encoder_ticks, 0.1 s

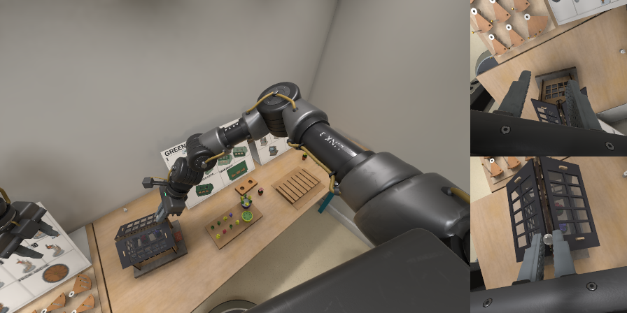R joints 88 5 -118 92 -26 3 -99, 479 108 223, -5 60 -80, 100 9 0, 12. L joints 106 54 -115 114 -75 4 36, 460 382 295, 0 0 -100, 92 -38 0, 44. Torso joints 899. Base. Head -20 46. Camera 126 -28 796, 66 -24 -72, -35 -94 0
3055,2108,711,3091,1757,2087,927,12,3253,2667,736,3343,1194,2089,2452,44,899,0,0,2048,1817,2567

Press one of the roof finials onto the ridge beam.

3055,2109,711,3090,1757,2089,926,6,3253,2667,736,3343,1194,2089,2452,44,899,0,0,2048,1817,2567
